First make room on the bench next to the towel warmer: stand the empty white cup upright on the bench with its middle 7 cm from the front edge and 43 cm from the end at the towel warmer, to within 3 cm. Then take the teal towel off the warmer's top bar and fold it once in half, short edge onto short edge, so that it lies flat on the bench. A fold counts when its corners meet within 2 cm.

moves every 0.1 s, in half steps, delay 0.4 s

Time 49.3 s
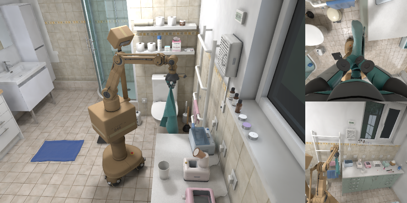C533 R533692604500600500434500425000t500492618i507504618m487507622e430643638

hold
hold
hold
hold
hold
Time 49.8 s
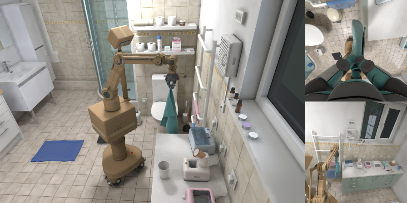C533 R533692604500600500434500425000t500492618i507504618m487507622e430643638

hold
hold
hold
hold
hold
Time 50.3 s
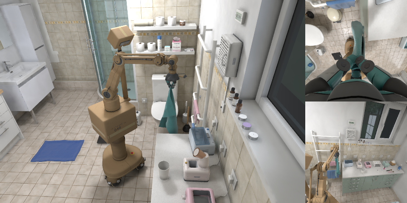C533 R533692604500600500434500425000t500492618i507504618m487507622e430643638

hold
hold
hold
hold
hold
